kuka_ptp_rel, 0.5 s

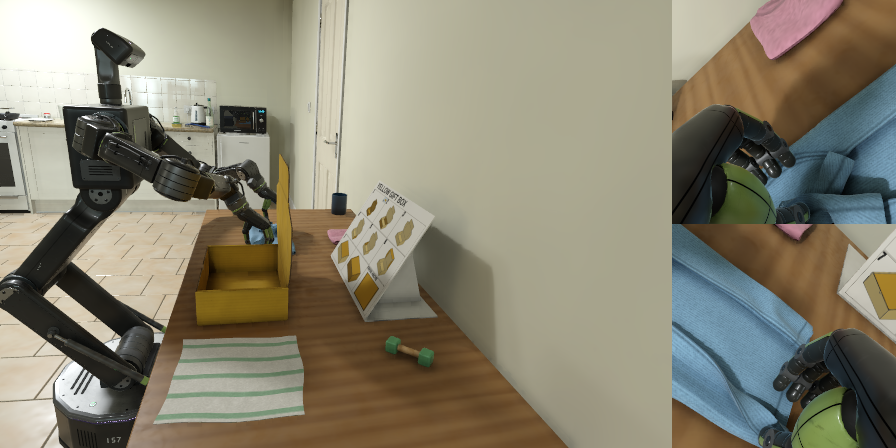R joints 74 43 -100 113 35 -70 85, 467 -140 29, -5 0 -100, 100 -1 -5, 31, tips 15 23 124, 21 71 125, 4 69 125, -12 68 122, -28 70 109. L joints 43 23 -52 98 20 -83 50, 536 92 43, -1 0 -100, -100 2 1, 31, tips 15 -23 124, 21 -70 126, 4 -69 125, -12 -67 121, -28 -70 110. Torso joints 381. Base. Camera 458 -1440 511, 20 94 -29, 98 -19 5

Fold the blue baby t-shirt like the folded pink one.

R: PTP_REL {A1 -0.74, A2 -0.78, A3 0.93, A4 -2.67, A5 -11.46, A6 2.22, A7 2.66}
R: GRIP(32.2)
R: SET_index({index_x -0.1, index_y -1.1, index_z 0.4})
R: SET_ring({ring_x -0.1, ring_y 1.2, ring_z 0.1})
L: PTP_REL {A1 -0.52, A2 -0.53, A3 -0.90, A4 -3.28, A5 -13.91, A6 13.32, A7 3.31}
L: GRIP(31.3)
L: SET_thumb({thumb_x 0.4, thumb_y -1.3, thumb_z 0.1})
L: SET_ring({ring_x -0.2, ring_y -1.0, ring_z 0.1})
L: SET_little({little_x 0.6, little_y -1.4, little_z -0.6})
